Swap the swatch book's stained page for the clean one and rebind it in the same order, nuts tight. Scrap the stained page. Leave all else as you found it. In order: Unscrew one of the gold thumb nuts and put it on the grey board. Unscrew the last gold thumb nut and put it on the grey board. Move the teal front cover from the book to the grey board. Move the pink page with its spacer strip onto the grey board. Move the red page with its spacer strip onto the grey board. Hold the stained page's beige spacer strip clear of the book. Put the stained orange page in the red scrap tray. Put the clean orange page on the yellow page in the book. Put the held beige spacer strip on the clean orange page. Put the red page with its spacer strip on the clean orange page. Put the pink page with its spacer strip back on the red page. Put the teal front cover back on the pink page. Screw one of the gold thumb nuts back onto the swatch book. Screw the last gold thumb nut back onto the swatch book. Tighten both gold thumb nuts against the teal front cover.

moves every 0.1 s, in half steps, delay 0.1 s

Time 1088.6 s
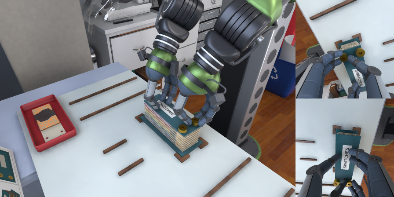C537 R510584365500600500569500572020t500481646i512518647m488518646e534495457 L529585347501600500402501481010t500514645i512487646m488487646e608501404

Lt500493497i500505498m500505498
hold
hold
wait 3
L500498503500524500500
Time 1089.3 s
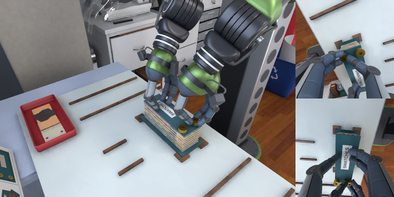C537 R510584365500600500569500572020t500481646i512518647m488518646e534495457 L529585347501600500402501481005t500512644i512489645m488490646e608501404

L501498504500548500500
L501498504500566500500
L501498504500566500500
L501498504500546500500
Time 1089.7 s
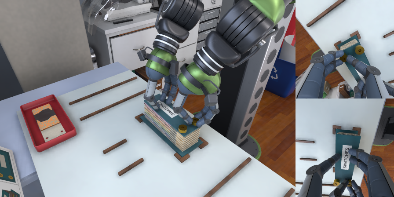C537 R510584365500600500569500572020t500481646i512518647m488518646e534495457 L529585347501600500400501504005t500512644i512489645m488490645e606501403

hold
hold
hold
hold
